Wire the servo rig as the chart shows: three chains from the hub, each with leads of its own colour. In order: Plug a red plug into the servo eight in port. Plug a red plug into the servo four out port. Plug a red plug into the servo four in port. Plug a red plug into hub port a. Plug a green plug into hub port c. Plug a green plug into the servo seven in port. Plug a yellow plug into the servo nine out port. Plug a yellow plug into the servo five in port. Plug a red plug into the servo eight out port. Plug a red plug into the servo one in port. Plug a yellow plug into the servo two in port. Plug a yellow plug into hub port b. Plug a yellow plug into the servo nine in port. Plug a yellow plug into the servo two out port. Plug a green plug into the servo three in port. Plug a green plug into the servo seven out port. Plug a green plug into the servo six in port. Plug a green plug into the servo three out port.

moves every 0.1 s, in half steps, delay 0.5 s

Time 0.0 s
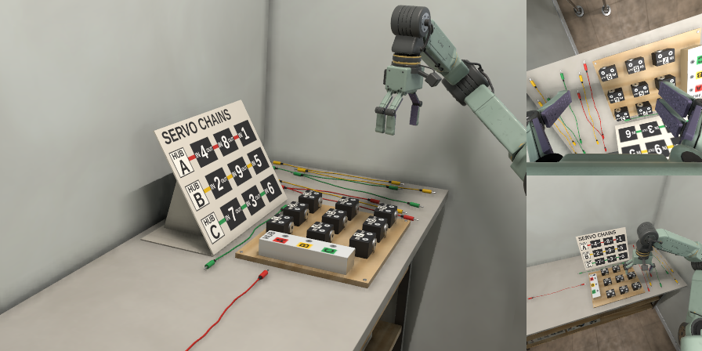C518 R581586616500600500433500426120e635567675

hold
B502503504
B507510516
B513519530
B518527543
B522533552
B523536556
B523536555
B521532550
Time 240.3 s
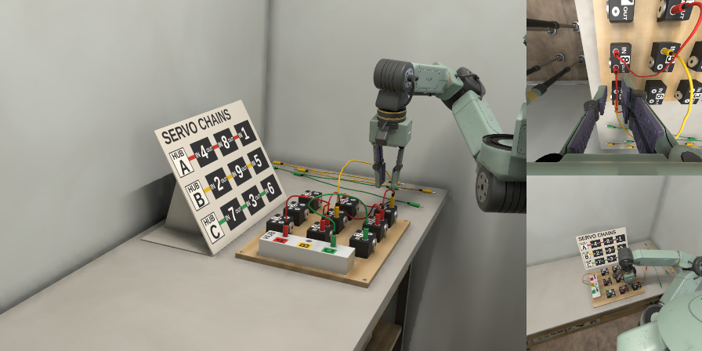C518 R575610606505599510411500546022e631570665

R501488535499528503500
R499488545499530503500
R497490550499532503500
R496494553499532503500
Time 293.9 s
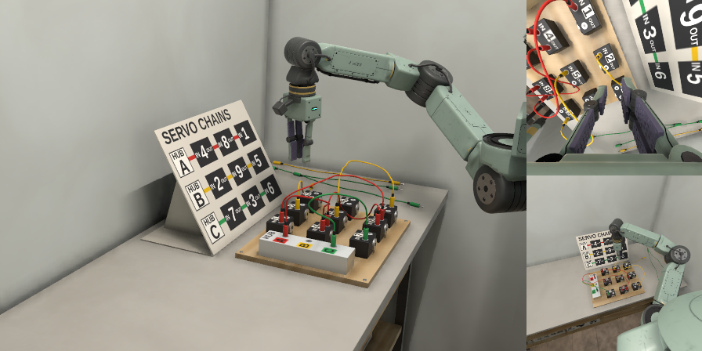C518 R526606631504600504438499579022e606565657

R511498543498534501500e517514512
R509498544499534503500e512526517
R508500542499536503500
R508500542499538503500
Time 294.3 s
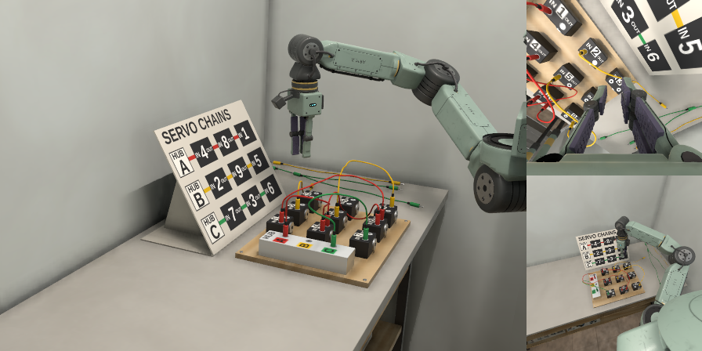C518 R528605641503600502462499593022e613565659

R508500541499536503500
R507502539501536502500
R508502541500536500500
R509502540500538500500
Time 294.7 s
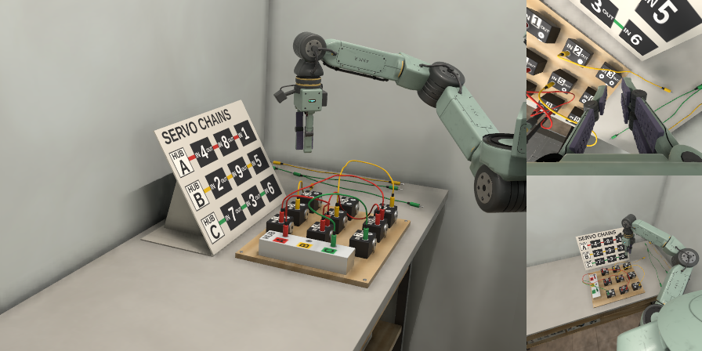C518 R530605650502600500484500599022e615567661

R509504540500538500500
R509506540502536499500
R509508538502536499500
R509508538500538500500
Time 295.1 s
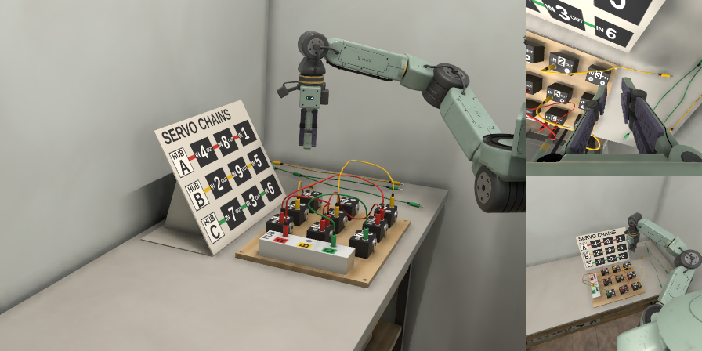C518 R532605660500600499516501599022e619567662

R509510538500536500500
R508510536500536500500
R509510533500534500500
R508510532500534500500
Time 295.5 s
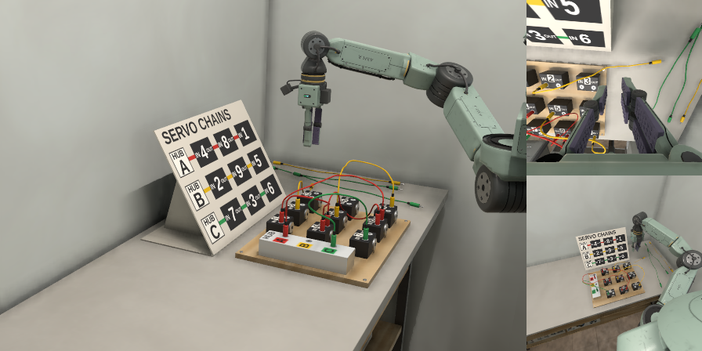C518 R534606667500600499539501592022e621567662

R508510532502534499500
R507512530502534499500
R506512528501532502500e504516509
R507514525500530500500e502528514
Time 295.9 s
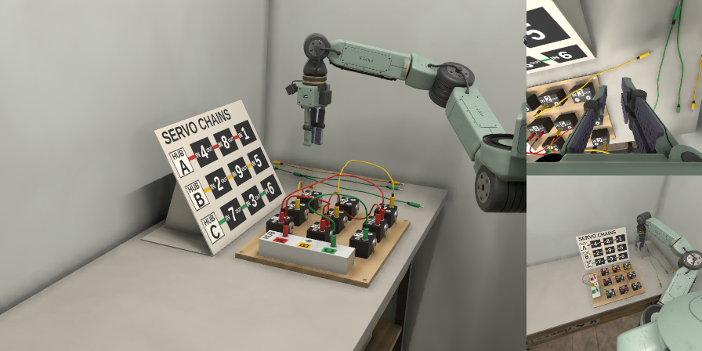C518 R535608675500600499563501577022e622567662

R506514522500530500500
R505512520500530500500
R507514519502528499500
R505516520502526499500
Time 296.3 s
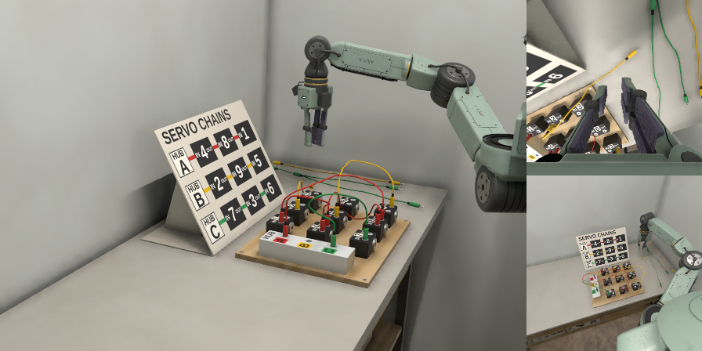C518 R537610682500600499581500558022e623567663

R504516518500522500500
R502510510500514500500
R502504504
hold
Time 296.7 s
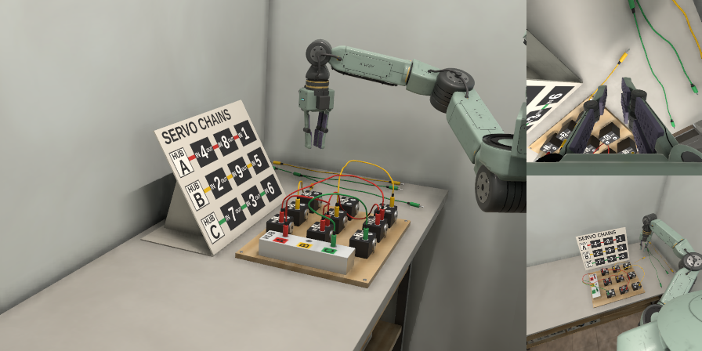C518 R539614688500600499593500536022e624571665

hold
R501510506500510500500
R503520512500520500500
R505526515500522500500
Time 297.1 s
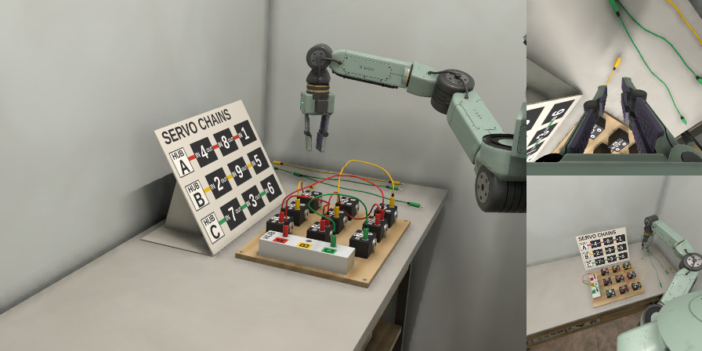C518 R539616691500600499597500523022e624571665

R504526514500522500500
R503526512500522500500
R501528511500520500500
R500530509500520500500
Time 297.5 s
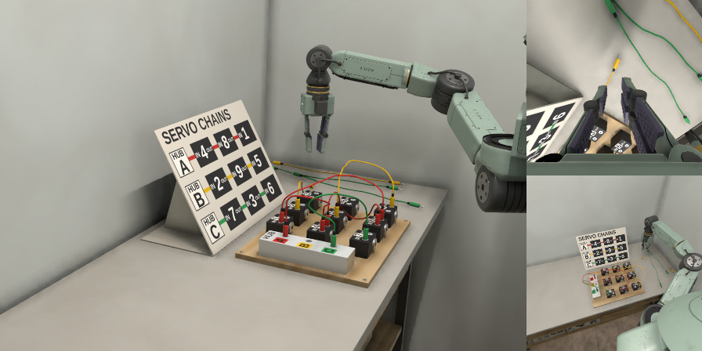C518 R540618692500600500599500517022e624572665

R501530506500520500500
R501530502500514500500
R502534499
R502538499
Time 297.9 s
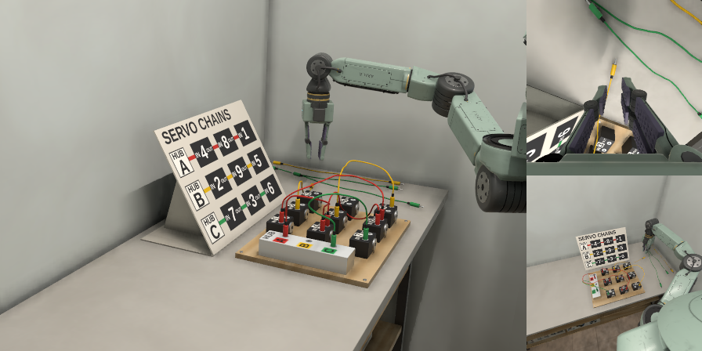C518 R540624695500600500600500501022e625573666

R501538502
R499522503
hold
hold
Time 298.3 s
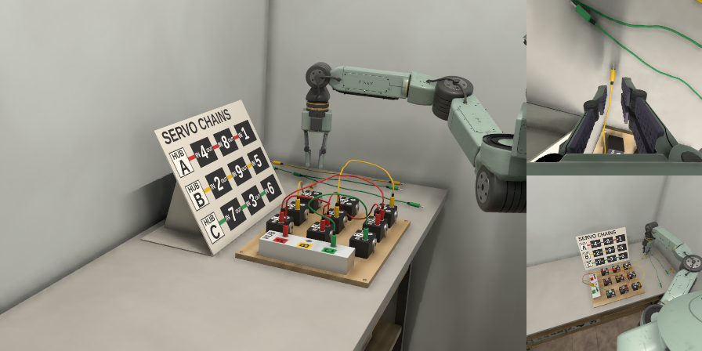C518 R540631695500600499599500489022e626577667

hold
R498508501501504502500
R496516500501510502500
R496522500500512500500
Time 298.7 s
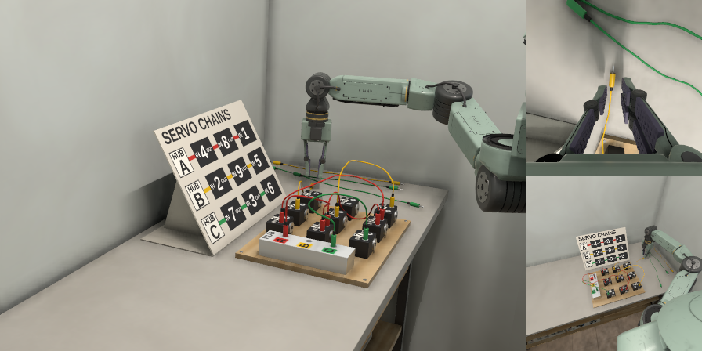C518 R540637696500600499599500489022e626579668

R496524500502512499500
R498524501502510499500
R500524500
R500522500
R500518500
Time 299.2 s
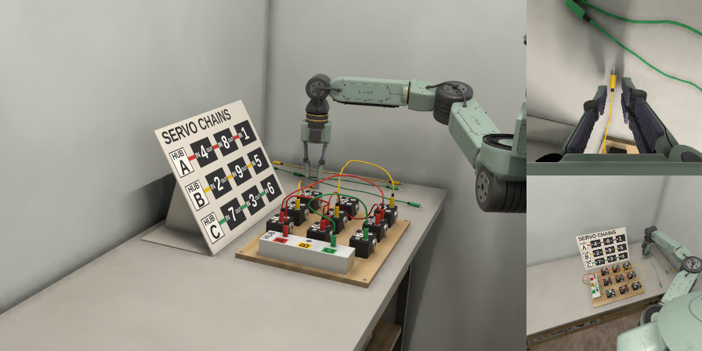C518 R540638696499600500599500485022e626579668

R500510500
hold
hold
R501500502
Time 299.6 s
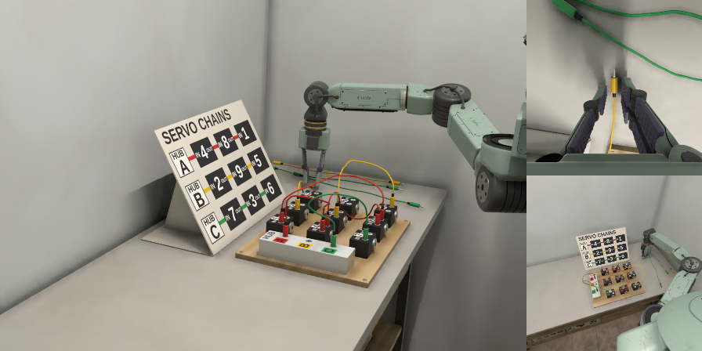C518 R539644696500600500598500479022e626581669

R501500502501502502486
R501500502
R500500500500500500500
hold
hold
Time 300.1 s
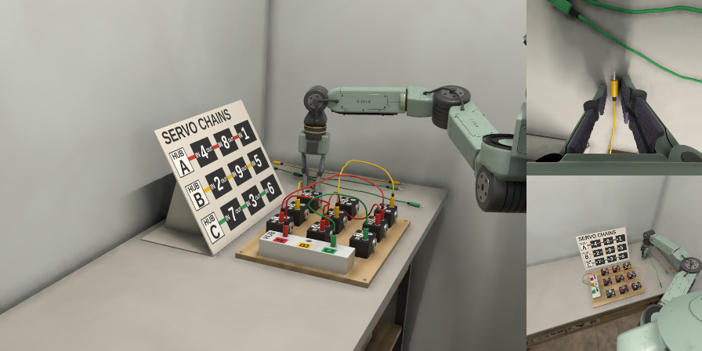C518 R539646696500600500598500479022e626582669

R500500500
R500500500500500500497
hold
hold
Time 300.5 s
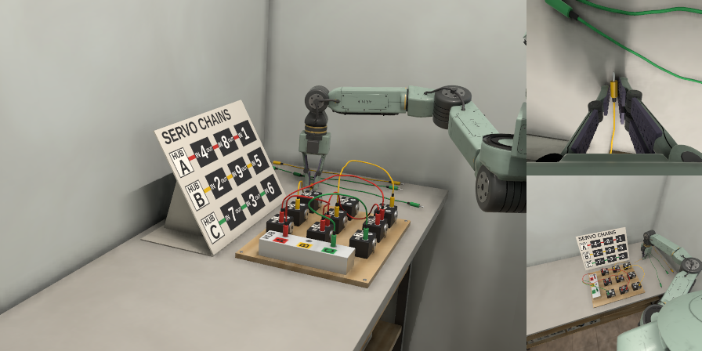C518 R540646696499600501598501478011e626582669

hold
hold
hold
R498486496500494500500
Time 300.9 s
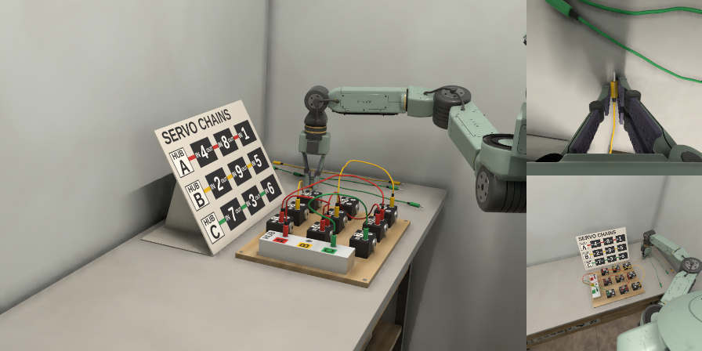C518 R540646696500600501598501478010e626582669

R497472495500488500500
R497468493500486500500
R497472493499486498500
R497478493499486498500
R497482493498484501500
R497486493498482501500
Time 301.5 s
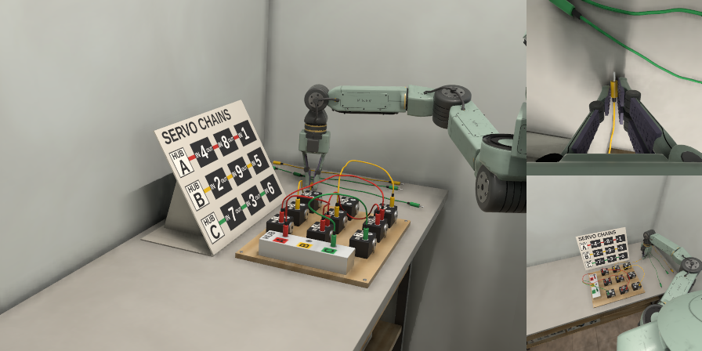C518 R539644696500600501598501481010e626582669

R498488492500480500500
R498488490500478500500
R498490492500478500500
R498490492500478500500
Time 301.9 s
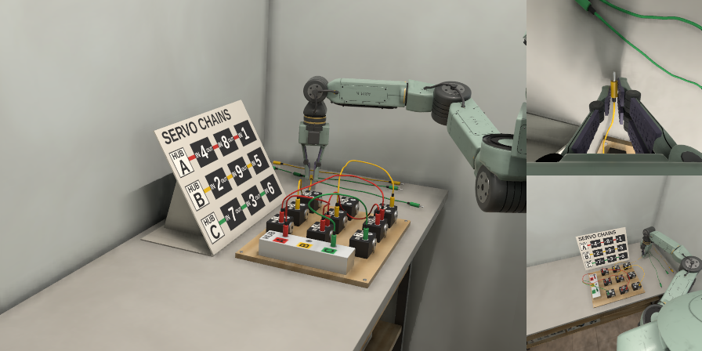C518 R539638694500600500600500494010e625579668

R498490490500476500500
R498488490500474500500
R498490490499474498500
R498490490499474498500
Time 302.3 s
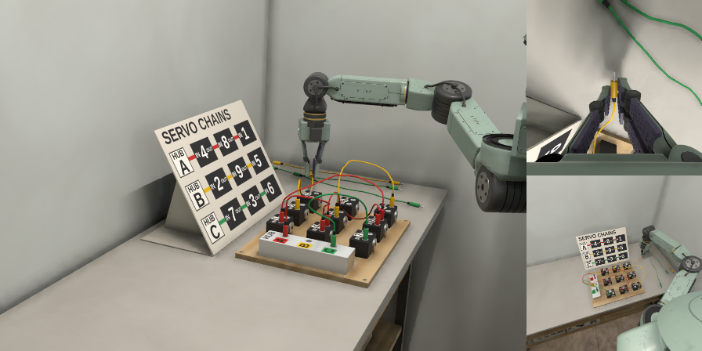C518 R538635692500600500600500510010e625579668

R498490490500472500500
R498490490500470500500
R498492490500470500500
R497494488500470500500
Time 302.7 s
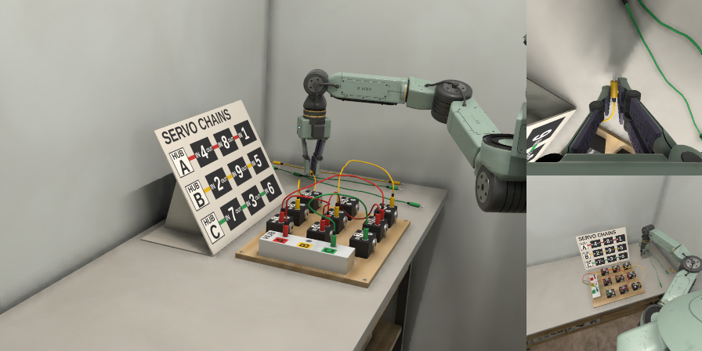C518 R538633690500600500597500526010e625578668

R497494488500468500500
R497494488500466500500
R498494490500466500500
R498496490500466500500
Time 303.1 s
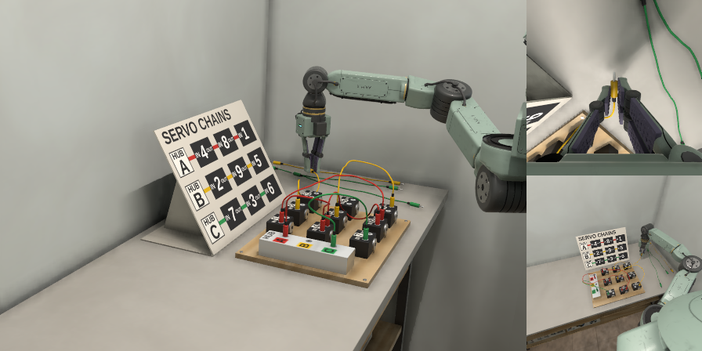C518 R537631688500600500589500546010e625578668

R499498489500466500500
R499500489499464498500
R498500490499464498500
R497500488499462498500
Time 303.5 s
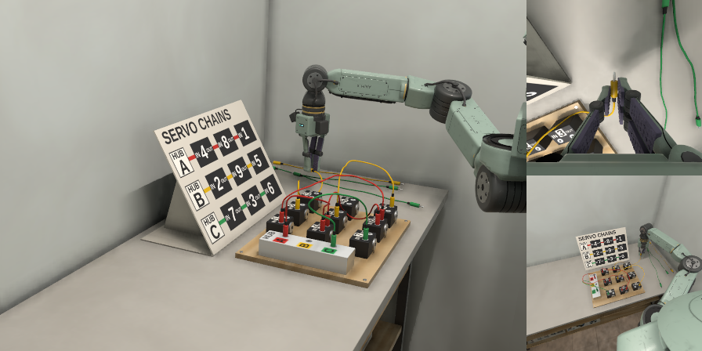C518 R537630686500600500575500567010e625578668

R499498487498462496500
R499500489500462496500
R498500490500462496500
R499502489498464496500
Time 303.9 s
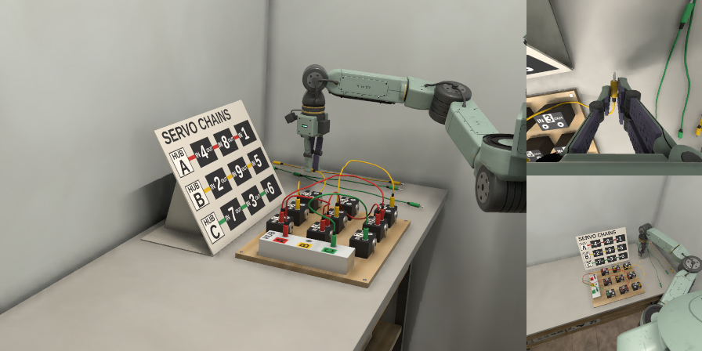C518 R536630683501600500554499584010e624579668

R500502491499464498500
R500502491501464497500
R500502491500464496500
R499502489500464496500
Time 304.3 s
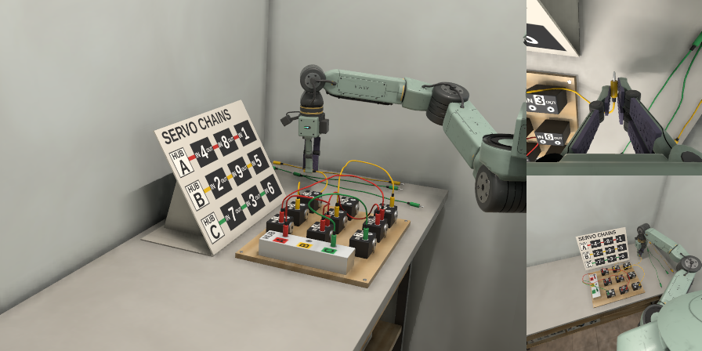C518 R536629681503600500528499596010e623580668

R498502490500464496500
R498502492498466496500
R500502491498466496500
R500500491501468497500
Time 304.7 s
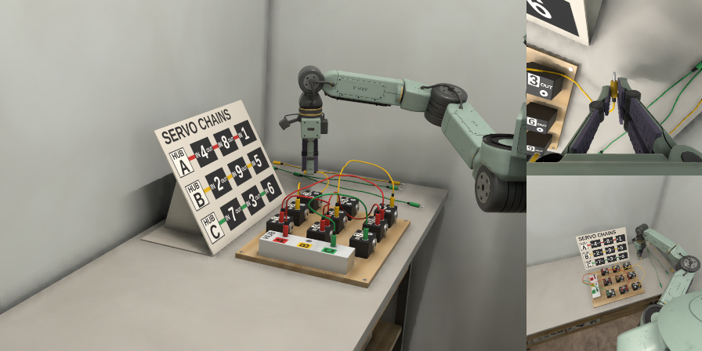C518 R536630679505600502501498600010e622581668

R498500492501468497500
R500502491501468497500
R500504491500470496500
R500504491504472494500
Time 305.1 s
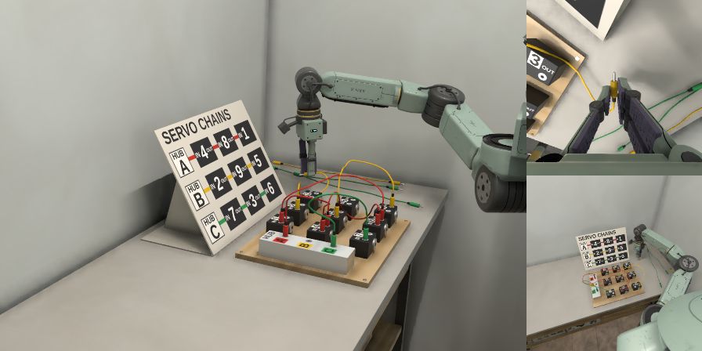C518 R536630677508600503474500596010e620582668

R500506491506474495500
R502508490506474495500
R501510493506474495500
R501512493506476495500
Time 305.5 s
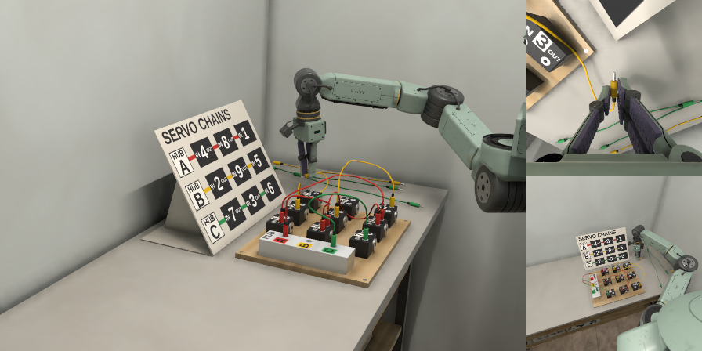C518 R536631675510599506449500586010e619582668

R501512493506480493500
R500508496503488497500
hold
R500500500500498500500
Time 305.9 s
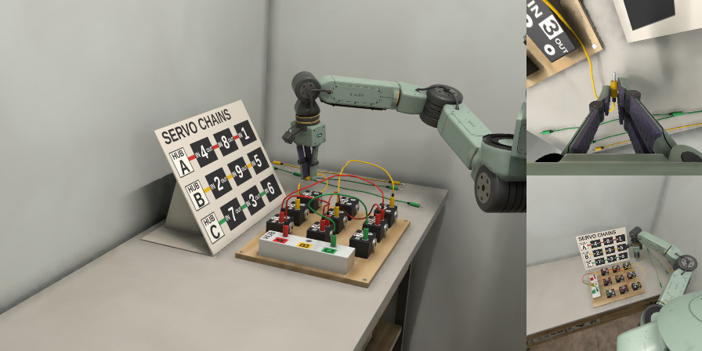C518 R536632673512599512434499575010e619582668

hold
hold
R501506497504492498500
R502512495505484496500
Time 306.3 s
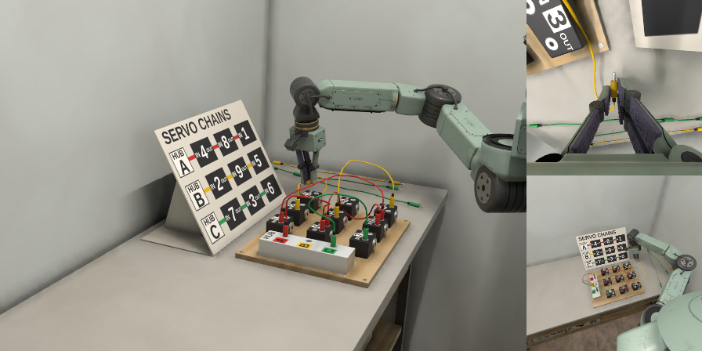C518 R536634672513598516425499567010e618581668

R499516494505480496500
R498516492505480496500
R498516492505480496500e496510502
R499514494505482496500
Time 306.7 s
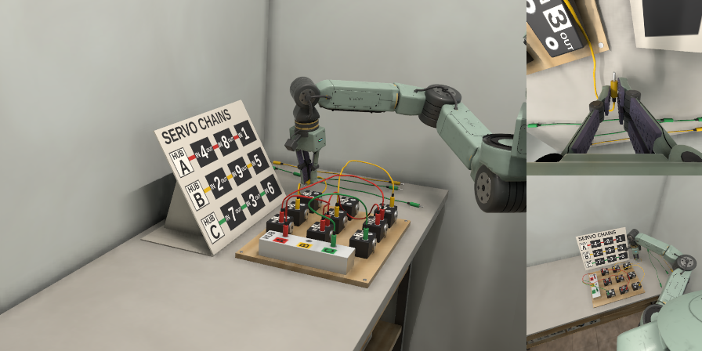C518 R536634672513598517424499566010e618581668

R499516494505482496500
R497516493505484496500
R496522491503490497500
R497524493502496499500
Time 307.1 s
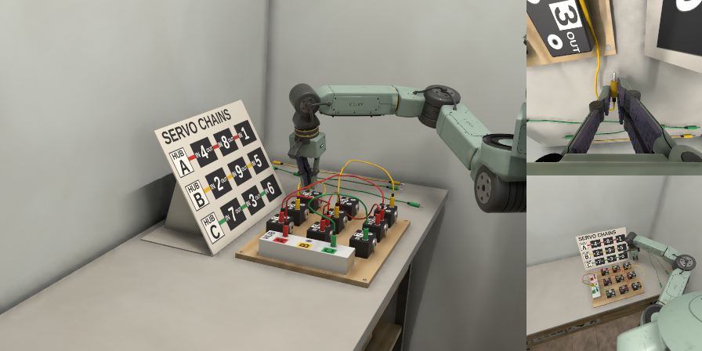C518 R536638670513596524415499552010e617583668

R498514496
R499504498
hold
hold
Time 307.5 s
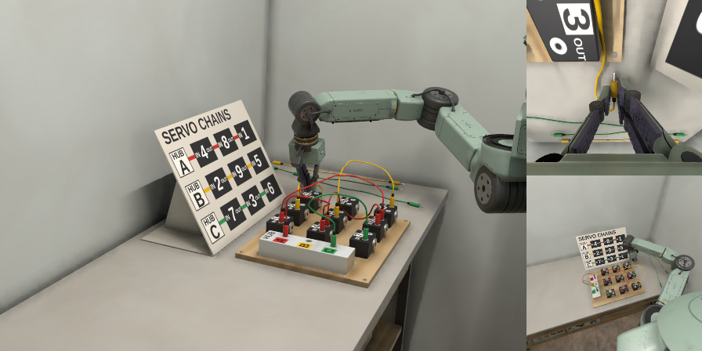C518 R535641669513595528409500543010e616583668

R499502494
R498502490
R497504488
R498504490498500501500
R497500495
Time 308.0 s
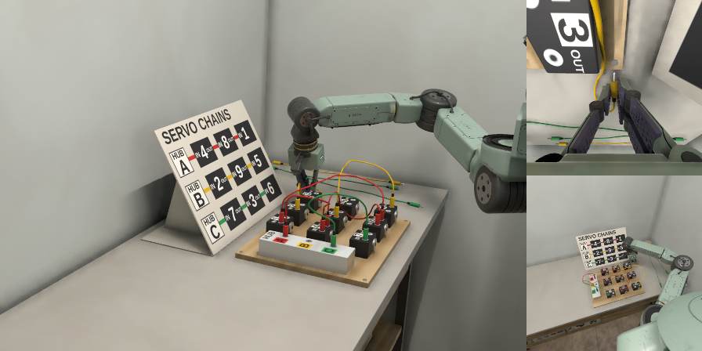C518 R535644668513595528409500542010e616585668

R497496495496500502500
R497494495495500503500
R497492495493500503500
R495492494491498504500
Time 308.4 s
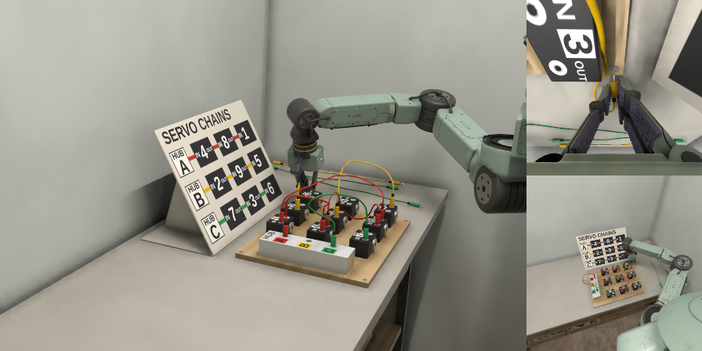C518 R535645666513595528409500542010e615585668

R494490492489498505500
R493488490487500506500
R492488488487500506500
R491488486486498509500
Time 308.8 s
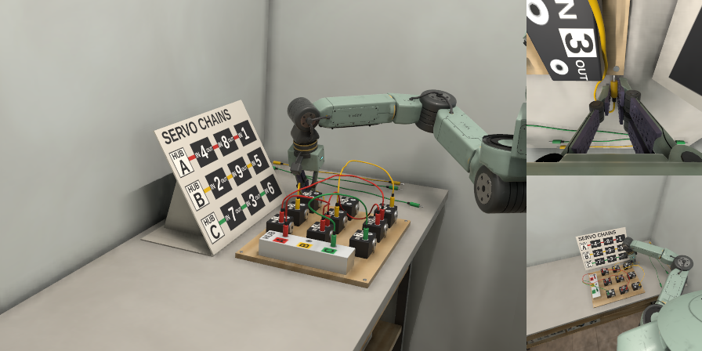C518 R535644666512596526409500542010e616585668

R493490485486498509500
R493492485485500507500
R492492486485500507500
R493494490485500507500
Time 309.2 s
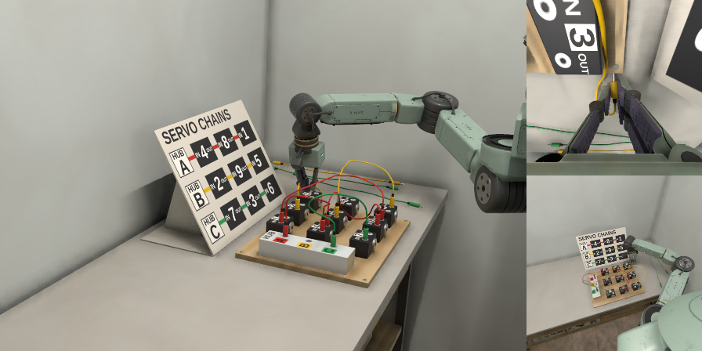C518 R535643666510597520409501542011e617586669

R493494490485500507500
R495496489487500506500
R496498491489500505500
R497500493493500503500
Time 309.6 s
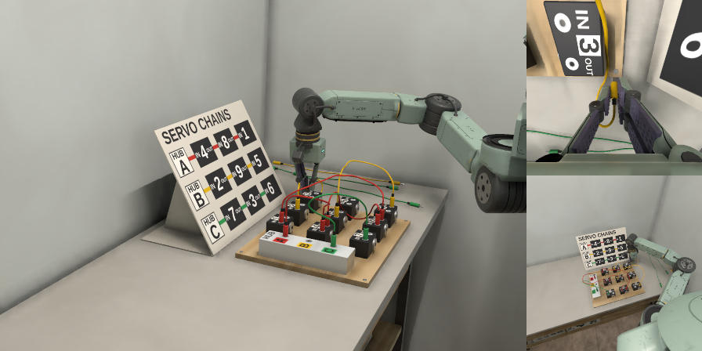C518 R533641663505599511409500542011e619587670

hold
hold
hold
R500496500
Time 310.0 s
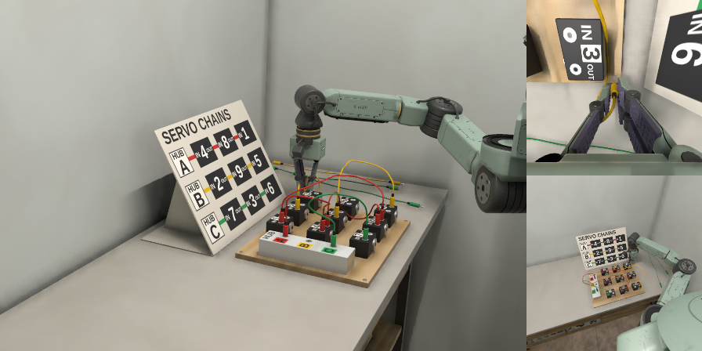C518 R532640661501600501409500542010e621590671

R501490502498500501495
R503476503
R503462503
R503454501
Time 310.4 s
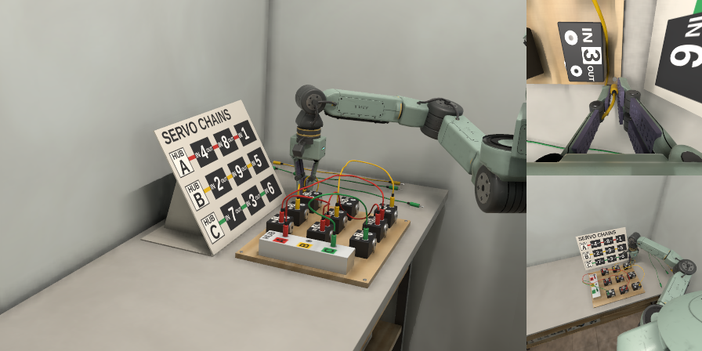C518 R532640661500600500409500542010e621591671

R500454500
R500454500
R499450498
R500446496
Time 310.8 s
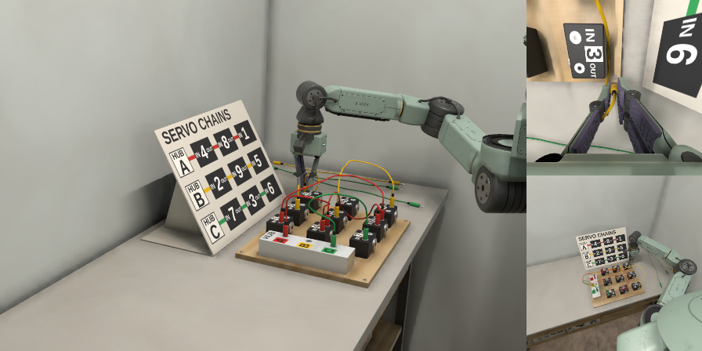C518 R532636662500600499409500542010e621590671

R499444494
R499444494
R498446492
R496446486
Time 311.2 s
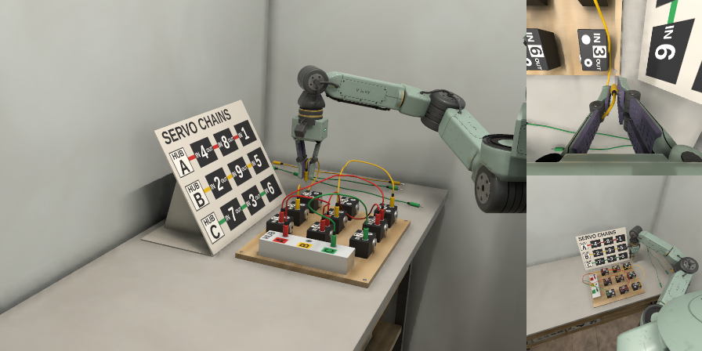C518 R532626662500600499409500542010e621585669

R492444477
R490444465
R487442453
R486444440
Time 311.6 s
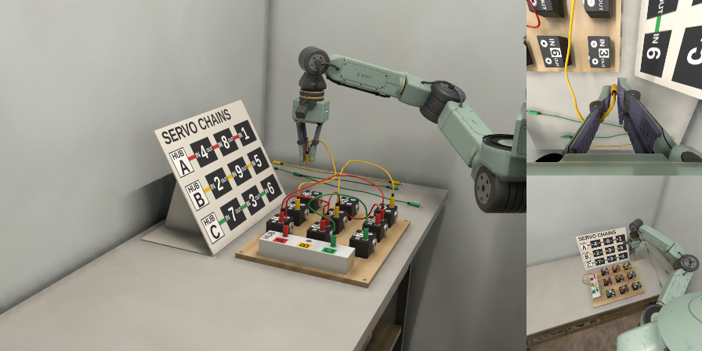C518 R532614660500600499409500542010e619579667

R482448431
R480458428
R478468424
R481482421
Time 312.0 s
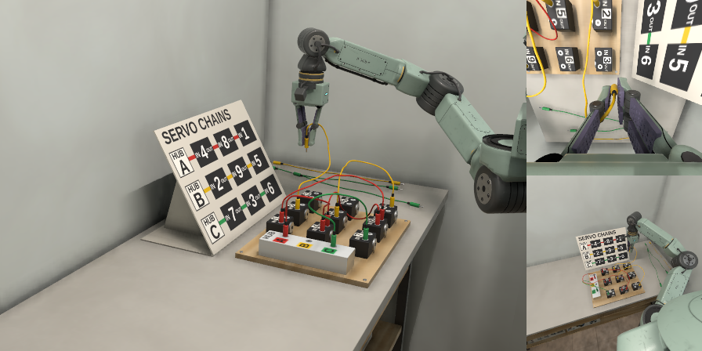C518 R531601654500600499409500542010e616573664

R486492416500498500500
R491500414500496500500
R495502412498494501500
R499502408
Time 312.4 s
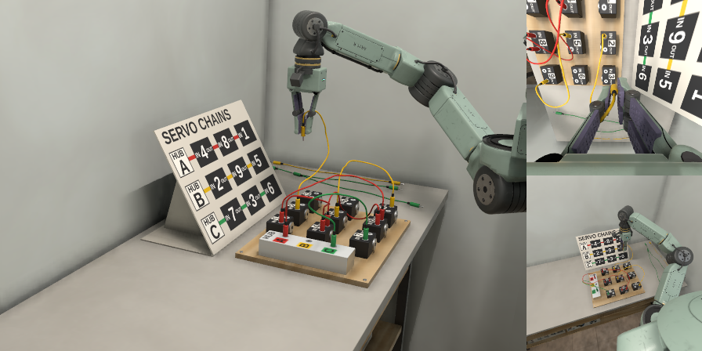C518 R527591639500600500409500542010e609566658

R504502408498496501500
R507504409500494500500e469496481
R507506415e458512486
R505508421496496500500
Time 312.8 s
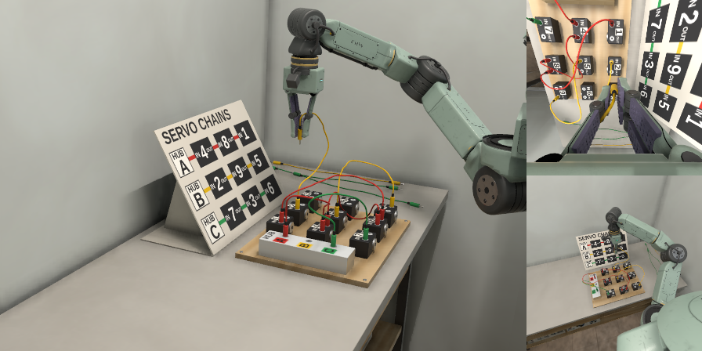C518 R524589621500600500408500540010e602562653

R506510422492494502500
R506520422491494504500
R506530422489494505500
R507540429488494503500
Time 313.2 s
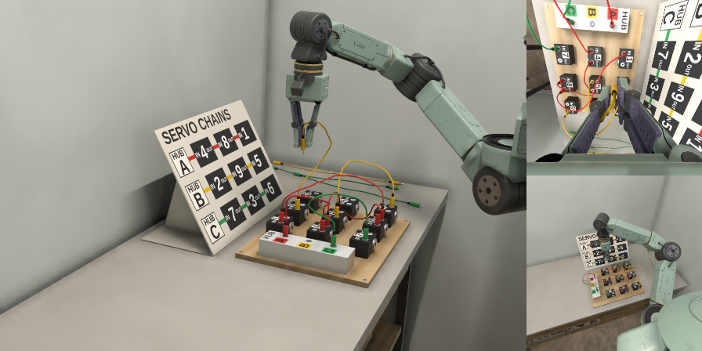C518 R525590601500600500407499537010e596560648

R508544441488496503500e475542507
R507546462488496503500e473560517
R503548477488496503500
R500550487
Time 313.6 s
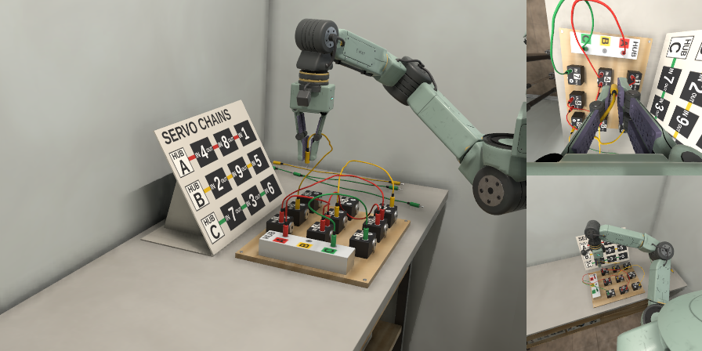C518 R526595581497600494405499532010e588563645

R502552495
R502550499
R502550499
R502548499
